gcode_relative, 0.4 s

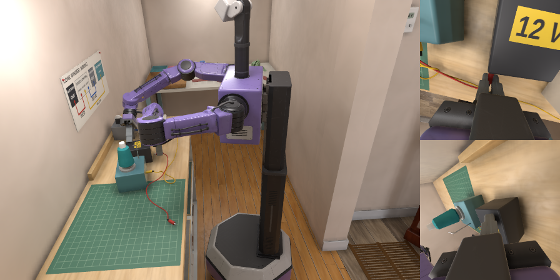R 591 83 102, -14 70 -70, 15 -69 -71, 0. L 439 95 50, 0 0 -100, 35 -94 0, 10. Base. Camera -46 1185 770, 18 -85 -50, -98 -18 -5

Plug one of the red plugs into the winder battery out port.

T1 G91 G1 X0.0 Y0.0 Z0.0 A0.0 B0.0 C0.0 S0.4
T2 G91 G1 X0.4 Y0.2 Z-0.8 A0.0 B0.0 C0.0 S0.5
